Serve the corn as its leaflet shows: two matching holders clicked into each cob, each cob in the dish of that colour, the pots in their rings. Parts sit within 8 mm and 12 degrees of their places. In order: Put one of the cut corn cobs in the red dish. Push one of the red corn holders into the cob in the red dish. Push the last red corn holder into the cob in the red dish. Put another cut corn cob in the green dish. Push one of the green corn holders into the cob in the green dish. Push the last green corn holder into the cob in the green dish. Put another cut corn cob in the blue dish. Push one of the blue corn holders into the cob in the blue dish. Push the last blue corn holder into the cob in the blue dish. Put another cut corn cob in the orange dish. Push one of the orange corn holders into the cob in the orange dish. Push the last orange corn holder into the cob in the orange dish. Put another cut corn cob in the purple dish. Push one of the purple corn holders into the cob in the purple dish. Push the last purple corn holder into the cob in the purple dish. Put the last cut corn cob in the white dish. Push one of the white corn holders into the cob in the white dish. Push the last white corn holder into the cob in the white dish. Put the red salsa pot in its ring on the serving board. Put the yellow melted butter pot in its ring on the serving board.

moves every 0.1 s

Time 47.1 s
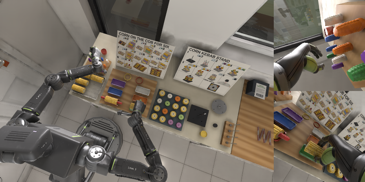C575 R496768289497600501529500596040t514519624i523574625m506575625r490543556l478542551e522706196 L400768399421546540455500411027t515474624i524433625m506432625r490460566l479461559e363725322

R499523501t501515497i500492498m500493498 L498524501
R499520499 L499520499
R498515499t501515497i499493499 L498514499
R498510499 L499510499
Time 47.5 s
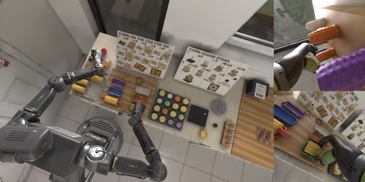C575 R495777289496600501529500596040t514519624i524574625m507574625r490543556l478542551e522709197 L400776399421546540455500411027t515474624i524433625m506432625r490460566l479461559e365729319

R499505499t502514497 L499506500t500495500i500503500m500504500
R499502499 L499503499
Rt502514498i499493499m500494499 Lt501495500i500503500m500504500
R499499500 Lt502495500i500503500m500504500
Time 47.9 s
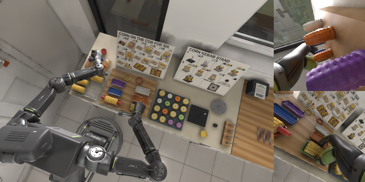C575 R495778289497600501529500596040t515519624i524574625m507574625r490543556l478542551e522710198 L400777399421546540454500411019t513470624i524435625m506436625r490460566l479461559e366730319

Li500503500m500504500
Lt501496500i500499500m500505500
L498502500t501495500m500505500
Lt501497500m500502500
